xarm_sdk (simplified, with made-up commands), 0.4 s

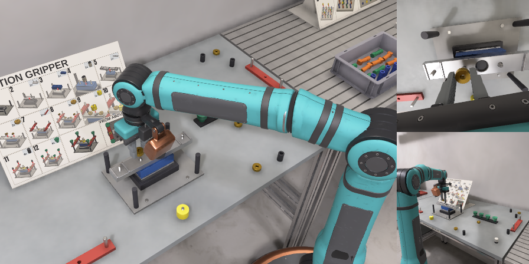R 544 306 129, 0 1 -100, 12 -99 -1, 26. Base. Camera -172 697 1031, 54 -45 -72, -60 -80 4
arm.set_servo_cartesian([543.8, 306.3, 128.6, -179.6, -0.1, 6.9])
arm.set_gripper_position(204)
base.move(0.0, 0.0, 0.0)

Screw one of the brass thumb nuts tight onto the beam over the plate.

arm.set_servo_cartesian([542.0, 303.1, 126.6, -180.1, 0.0, 7.9])
arm.set_gripper_position(113)
